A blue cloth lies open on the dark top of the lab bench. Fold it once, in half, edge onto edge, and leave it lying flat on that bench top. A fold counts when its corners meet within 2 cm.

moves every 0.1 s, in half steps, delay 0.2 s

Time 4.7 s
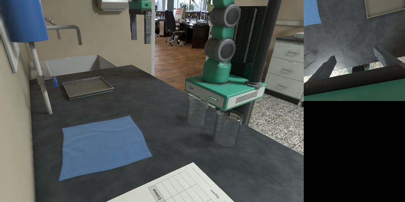C526 R489533461500600500449500586110e576471494

hold
R497508480498498501500
R492518449498494504500
R485530418494492506500
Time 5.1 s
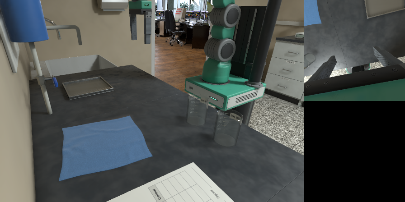C526 R489534459499600500448500585110e576471494

R482538398494490509500
R481544392492488510500
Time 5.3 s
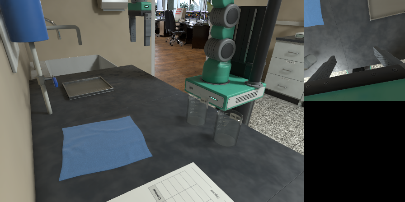C526 R487537450497600498446500584110e574471492

R482548387490488511500
R481552385490488511500
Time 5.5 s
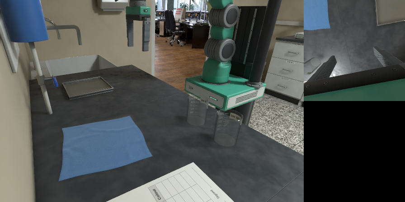C526 R486540442495600497443500582110e571472489

R480554388490488511500
R480556388490488511500
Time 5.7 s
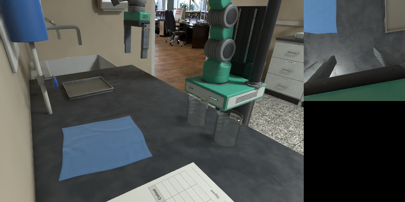C526 R484545431492599494440500580110e568474486

R480558390490488511500
R481562392490488511500
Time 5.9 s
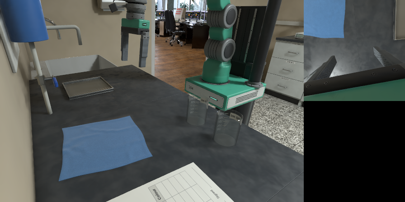C526 R482552418489599490436500577110e565476481

R483566396490488511500
R483568400490488511500
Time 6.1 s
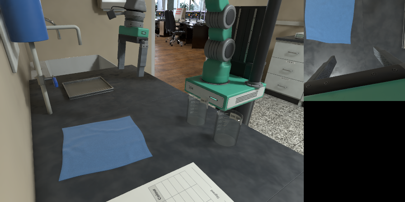C526 R480558408486598487433500574110e561479477

R485570406490488511500
R485570418491490508500
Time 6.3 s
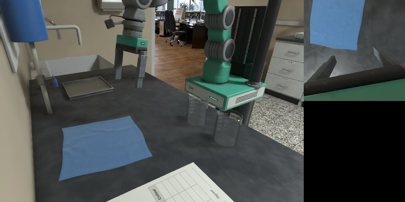C526 R478564398484597484430500572110e558482472

R487570428494494506500
R488568439
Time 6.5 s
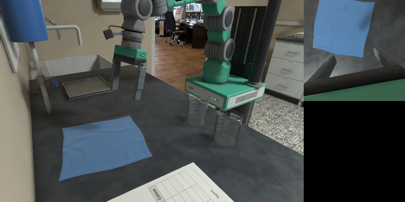C526 R477571391482597482428500569110e556485467

R492566449
R494548464
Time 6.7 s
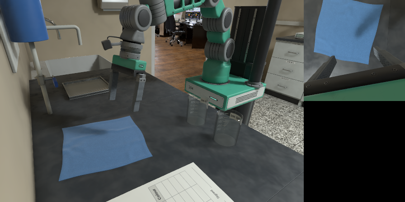C526 R476578385482596481428500569110e553489463

R497526483
R497506495497500502500
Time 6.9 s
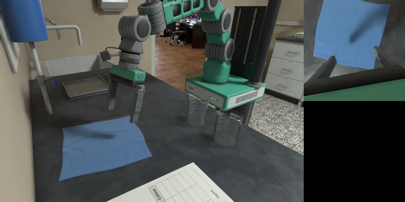C526 R476582382482596481428500569110e551493460

hold
hold
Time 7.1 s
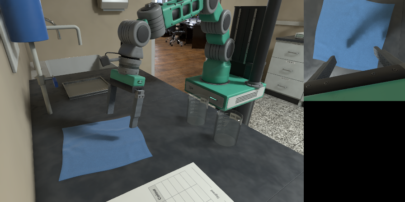C526 R476583381481596480428500569110e551493459

R501516502
R502534503
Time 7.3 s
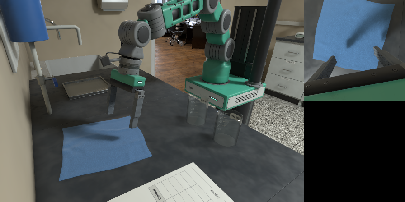C526 R475583382481596480428500569110e551493460

R501544506
R500540504
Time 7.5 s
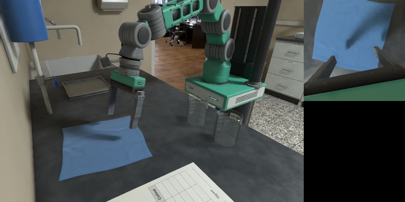C526 R476587382481596480428500569110e551493459

R502534503
R504526502
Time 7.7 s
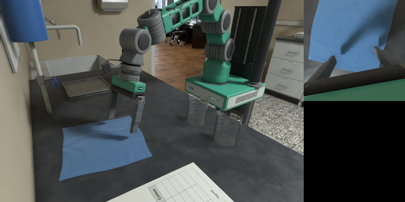C526 R476591382481596480428500569110e550494459

R512516512
R521506522
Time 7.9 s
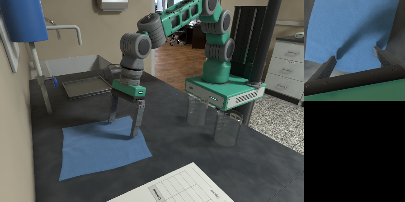C526 R476592382481596480428500569110e550495459

R535502537
R543502547
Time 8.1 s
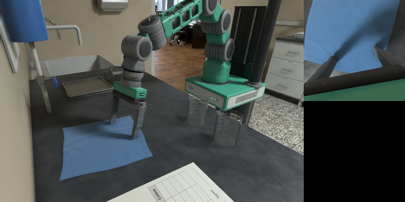C526 R478593384481596480428500569110e551493460

R548502551
R548502551
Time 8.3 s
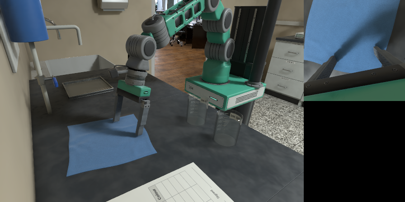C526 R482593388480596479428500569110e554490463

R543502547
R540502541
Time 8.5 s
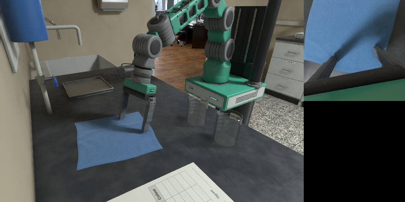C526 R486593393480596479428500569110e558486467

R533502534
R527500528
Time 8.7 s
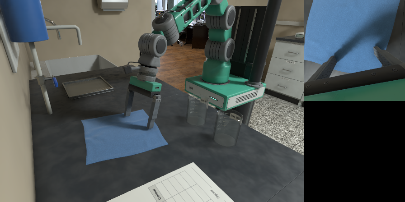C526 R490593398480596479428500569110e561483470

R516492518
R506482506
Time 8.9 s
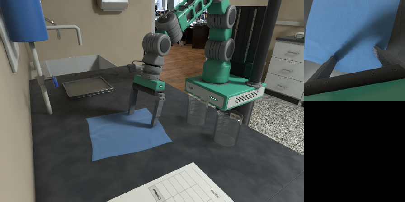C526 R493593400480596479428500569110e563482472

R500470500
R500466500
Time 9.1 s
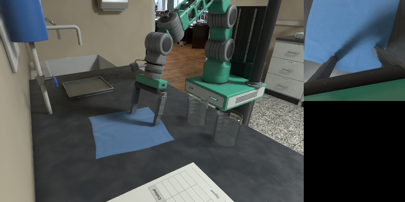C526 R494591401481596480428500569110e564481473

R500476500
hold
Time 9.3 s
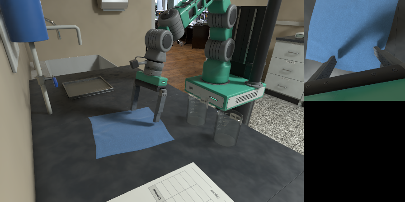C526 R494588401481596480428500569110e565480474

hold
hold
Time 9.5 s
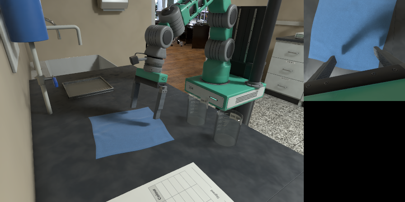C526 R494587401481596480428500569110e565480475

R500498500
R498492485500506500460
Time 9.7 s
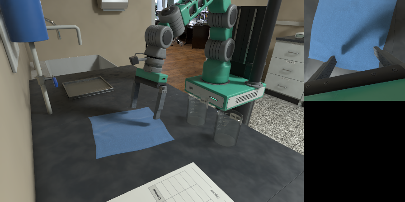C526 R494587401481596480428500569110e565480474

R497482457501516502460
R496474429502526503460
R496472409503532505500
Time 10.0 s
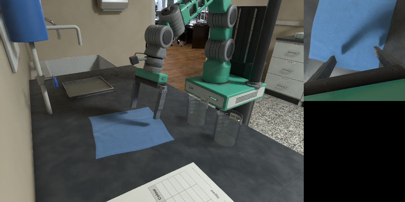C526 R494586400480596480429500571110e565481473

R495474400501536506500
R495480400501536506460
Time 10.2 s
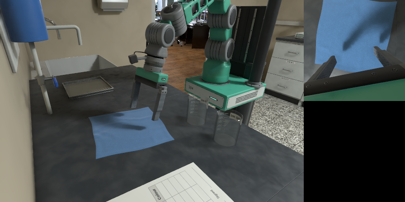C526 R493583392478596483436499577109e564483467

R495486404501534506460
R496492409501532506460
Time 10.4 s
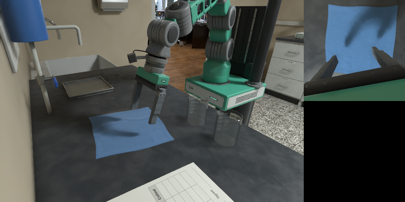C526 R493581380473596488449496586087e563487459

R498500417500524504460
R499504423499514503460
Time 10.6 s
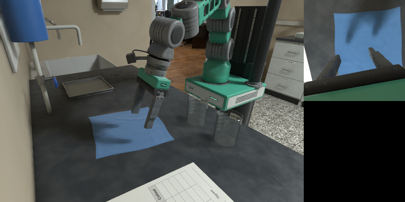C526 R492580371471595492459495591069e562493451

R498504443498504501463
R497502469
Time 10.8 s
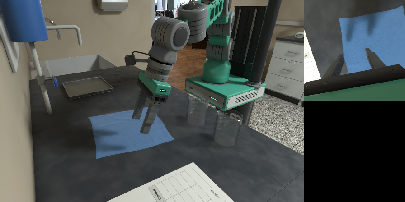C526 R492580365470595494464495593055e561500443

hold
hold
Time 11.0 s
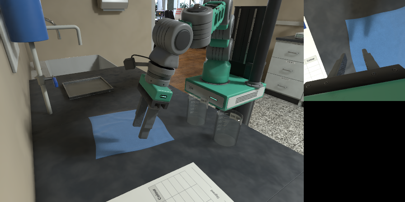C526 R492580360470595494465495593037e561504440

hold
R493522497
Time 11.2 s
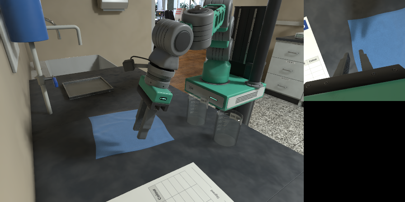C526 R492580360470595493465495593023e561504440

R489542497
R486556497
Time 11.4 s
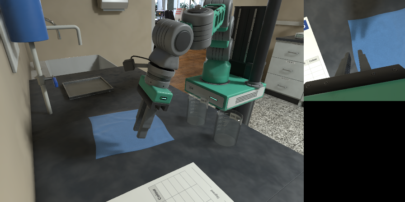C526 R492580359469595493465495593023e560504440

R489548497
R494538499
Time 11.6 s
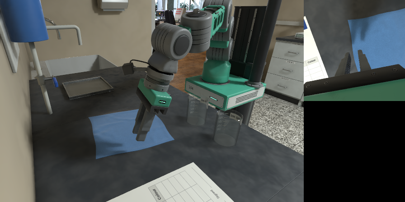C526 R491586359470595494465495593023e559507439

R497532499
R500518500
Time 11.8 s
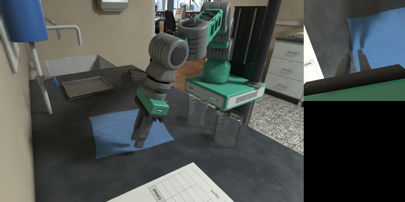C526 R490590359470595494465495593023e559508439

R500508500
hold
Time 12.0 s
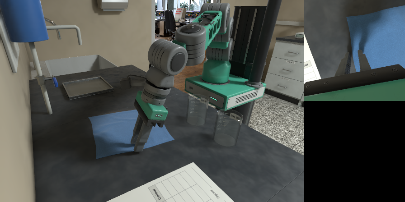C526 R489593359469595493465495593023e558509439

hold
hold
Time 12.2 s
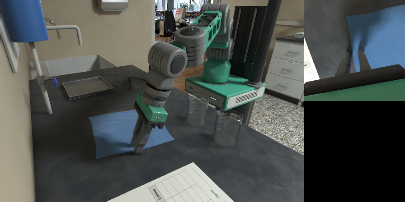C526 R489593359469595493465495593023e558509439

R500504500
hold
hold
R500504500502500499477
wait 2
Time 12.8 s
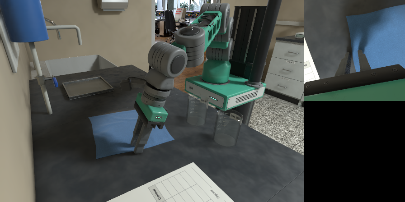C526 R489593359470595493465495593023e558509439

hold
hold
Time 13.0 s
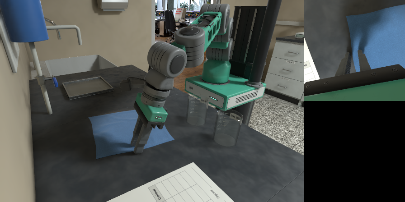C526 R489593359470595494465495593013e558509438

hold
hold
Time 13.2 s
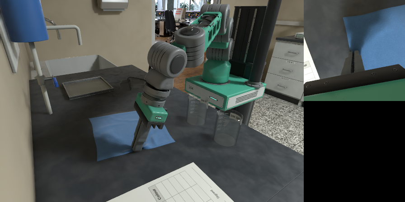C526 R489593359470595494465495593002e558509438

hold
R500502500496500500500
R501496497489500497500
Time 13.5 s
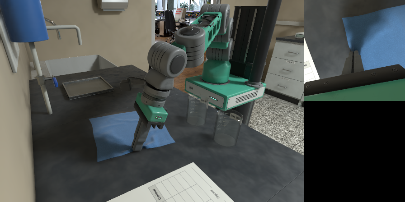C526 R489593359470595494465495593002e558509438

R500490496480500494500
R501486494471500492500
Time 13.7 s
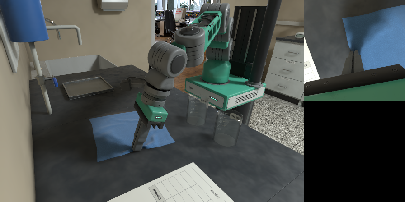C526 R490593359470595491465497593002e558507440

R501484494466500490500
R504482495461500491500
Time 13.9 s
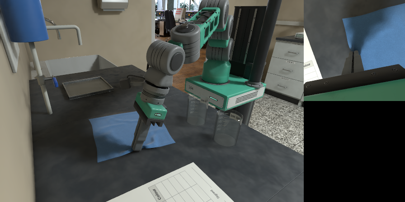C526 R490591358472594481465509593002e557503444

R502482496460500489500
R503482498459502487500
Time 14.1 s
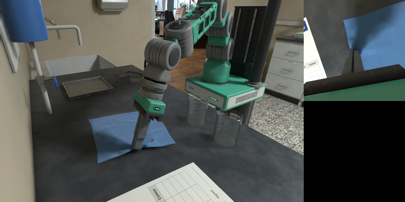C526 R490590358474593472465518592002e557498450

R500484500459502487500
R498484504458502488500
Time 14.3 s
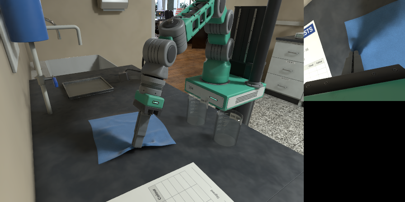C526 R490589357477589461467531589002e556495455

R493488516459500490500
R488492533460502489500
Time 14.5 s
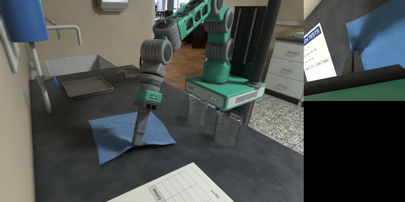C526 R490587357480584449469544584002e555493459

R480500552466502490500
R473504571473502491500
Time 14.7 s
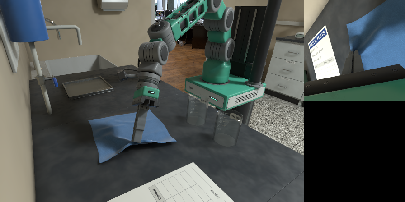C526 R489587360482577439471555578002e554491464

R471508579482500494500
R469508580494500499500
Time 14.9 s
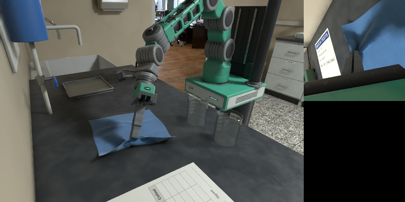C526 R487587366484571432473563573002e552490469

R471504572503500501500
R474502565511500503500
